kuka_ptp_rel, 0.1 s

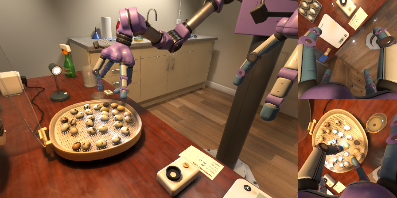R joints 23 36 86 61 -107 -115, 664 -552 151, 35 -15 -93, -76 53 -37, 44, tips 0 -32 179, 146 0 157, 0 32 179, -146 0 157. L joints 68 -23 39 45 -139 135, 737 -14 287, 0 0 -100, -45 -90 0, 195, tips 0 110 179, 110 0 179, 0 -110 179, -110 0 179. Camera 1136 -135 420, -80 -40 -45, -47 88 4

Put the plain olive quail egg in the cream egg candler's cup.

R: PTP_REL {A1 3.23, A2 -1.43, A3 -4.36, A4 0.07, A5 -2.16, A6 -0.86}
R: GRIP(43.8)
L: PTP_REL {A1 0.06, A2 0.01, A3 -0.12, A4 -0.05, A5 0.11, A6 -0.06}
